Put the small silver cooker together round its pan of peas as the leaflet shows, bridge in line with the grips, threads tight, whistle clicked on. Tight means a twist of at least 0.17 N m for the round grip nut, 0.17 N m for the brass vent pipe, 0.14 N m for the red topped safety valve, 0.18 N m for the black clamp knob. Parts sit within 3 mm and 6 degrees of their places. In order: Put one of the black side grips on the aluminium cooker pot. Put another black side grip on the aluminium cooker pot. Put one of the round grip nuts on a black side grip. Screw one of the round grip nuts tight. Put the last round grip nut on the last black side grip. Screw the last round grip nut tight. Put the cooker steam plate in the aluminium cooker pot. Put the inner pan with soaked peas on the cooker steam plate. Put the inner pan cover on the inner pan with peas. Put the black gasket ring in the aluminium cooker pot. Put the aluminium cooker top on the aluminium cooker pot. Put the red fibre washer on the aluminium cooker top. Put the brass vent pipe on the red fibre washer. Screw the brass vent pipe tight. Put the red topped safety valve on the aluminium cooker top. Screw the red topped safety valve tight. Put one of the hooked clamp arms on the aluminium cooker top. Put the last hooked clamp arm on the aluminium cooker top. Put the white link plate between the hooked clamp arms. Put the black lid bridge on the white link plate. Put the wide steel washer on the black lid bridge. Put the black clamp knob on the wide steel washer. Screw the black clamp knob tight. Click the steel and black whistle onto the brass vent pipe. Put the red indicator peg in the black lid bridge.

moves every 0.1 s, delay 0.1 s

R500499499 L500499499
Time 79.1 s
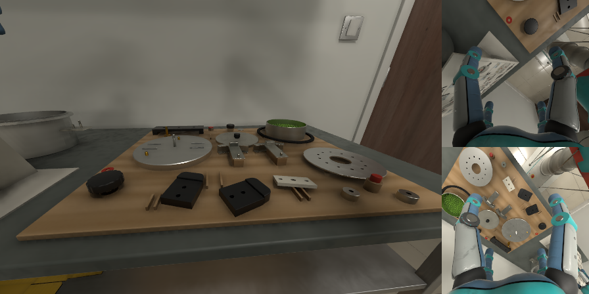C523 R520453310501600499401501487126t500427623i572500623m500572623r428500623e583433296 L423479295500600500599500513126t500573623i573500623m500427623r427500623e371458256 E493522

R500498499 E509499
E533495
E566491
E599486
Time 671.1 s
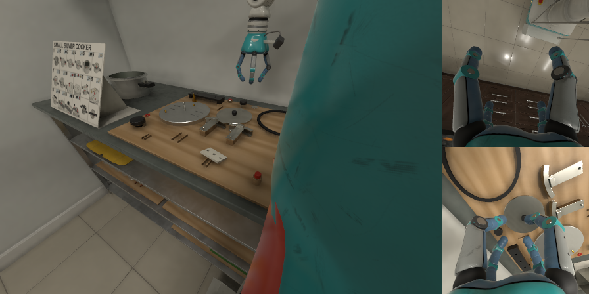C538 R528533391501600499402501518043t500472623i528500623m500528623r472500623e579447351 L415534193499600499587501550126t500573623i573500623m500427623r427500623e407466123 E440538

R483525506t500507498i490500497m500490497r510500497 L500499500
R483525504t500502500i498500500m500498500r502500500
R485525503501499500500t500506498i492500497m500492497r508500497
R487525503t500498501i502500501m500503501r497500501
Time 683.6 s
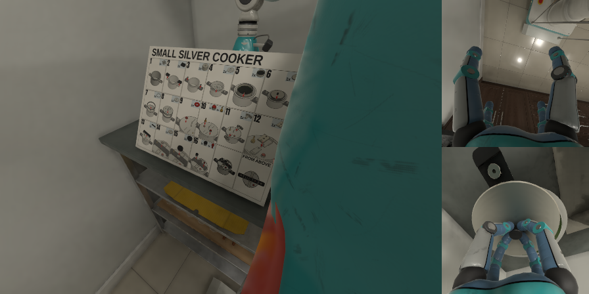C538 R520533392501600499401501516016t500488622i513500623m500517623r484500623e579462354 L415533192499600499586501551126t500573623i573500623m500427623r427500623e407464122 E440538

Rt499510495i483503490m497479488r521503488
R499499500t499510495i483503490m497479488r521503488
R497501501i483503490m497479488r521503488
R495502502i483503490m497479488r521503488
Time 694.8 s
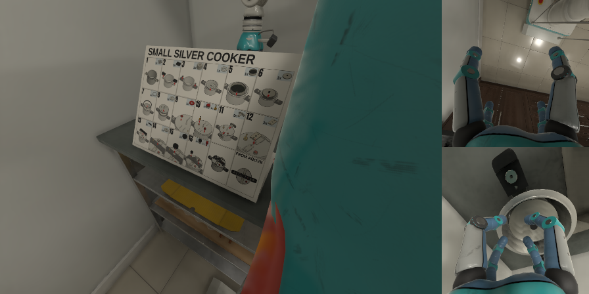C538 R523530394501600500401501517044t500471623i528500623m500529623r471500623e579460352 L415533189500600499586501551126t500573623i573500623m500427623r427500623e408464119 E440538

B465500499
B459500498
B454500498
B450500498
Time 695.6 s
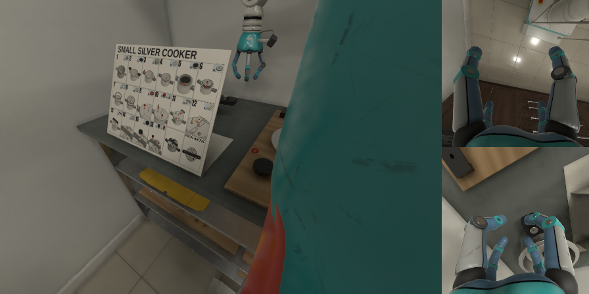C537 R526530394501600500402501518044t500471623i528500623m500529623r471500623e583459351 L416532191500600499587501550126t500573623i573500623m500427623r427500623e408464121 E440538

B433500499
B430500498
B428501498
B428501498
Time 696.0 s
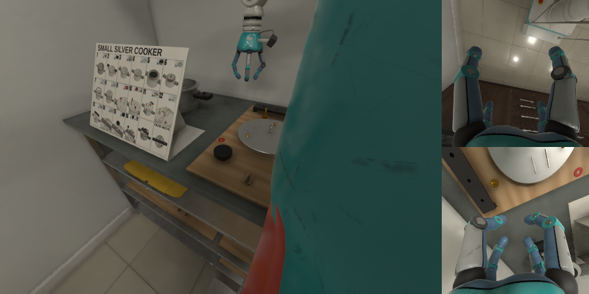C538 R527533390501600500402501518044t500471623i528500623m500529623r471500623e583463346 L417536186500600499587501550126t500573623i573500623m500427623r427500623e410467116 E440538

B427500499
B426500499
B426500499
B427500498
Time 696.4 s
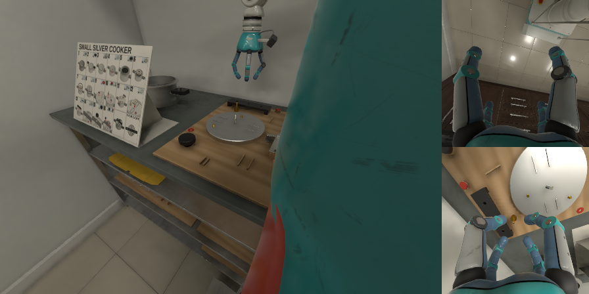C538 R530528396501600500402501518044t500471623i528500623m500529623r471500623e585457353 L418530194499600499587501550126t500573623i573500623m500427623r427500623e410462123 E440538

B428500498
L500499500 B429500498
B431501498
B434501498
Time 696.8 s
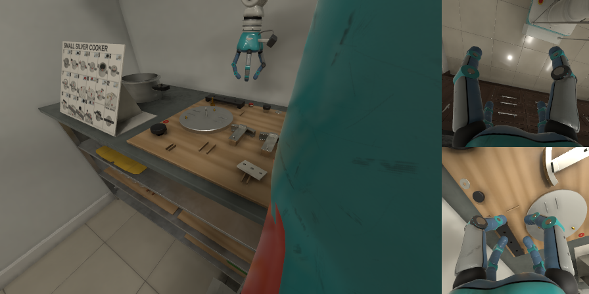C538 R527532394501600500402501517044t500471623i528500623m500529623r471500623e583462351 L418535190500600499586501550126t500573623i573500623m500427623r427500623e410466120 E440538

B437500499
B440500500
B443500500
B447500499
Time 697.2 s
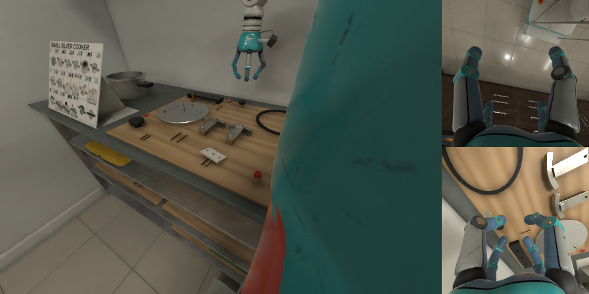C538 R524531392501600500402501517044t500471623i528500623m500529623r471500623e581460349 L415534188499600499586501550126t500573623i573500623m500427623r427500623e407465118 E440538

B451500499
B456500499
B461500499
B466500498
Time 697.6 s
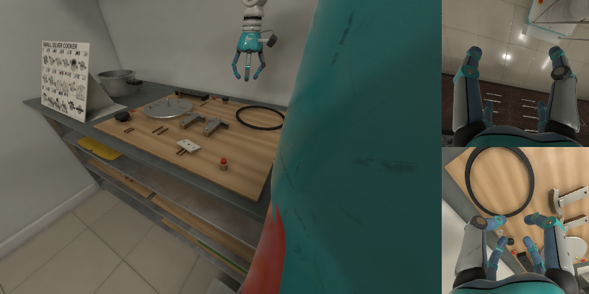C538 R525531394501600500402501518044t500471623i528500623m500529623r471500623e581460351 L416534190499600499586501550126t500573623i573500623m500427623r427500623e408465120 E440538

B472500498
B477500499
B483500499
B489500499
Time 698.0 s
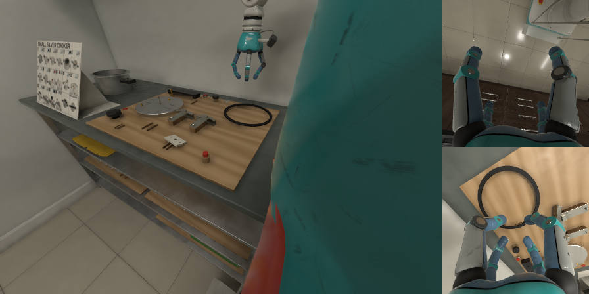C539 R522530395501600500401501517044t500471623i528500623m500529623r471500623e579460352 L414533191499600499586501551126t500573623i573500623m500427623r427500623e406465120 E440538

B494500499
hold
hold
hold
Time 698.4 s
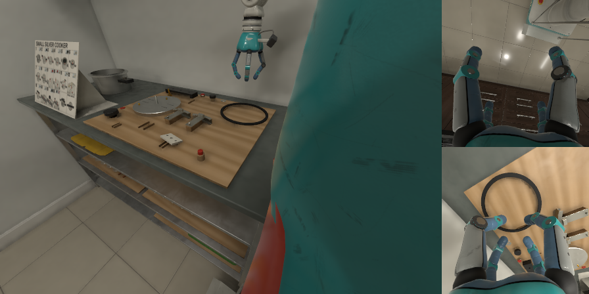C538 R520531394501600500402501518044t500471623i528500623m500529623r471500623e576460350 L409533190499600499587501550126t500573623i573500623m500427623r427500623e401465120 E440538

Rt500493502i507500502m500507502r493500502
Rt500470503i530500503m500530503r470500503
Rt500443492i555500494m500554494r446500494
Rt500438480i562500482m500561482r439500482
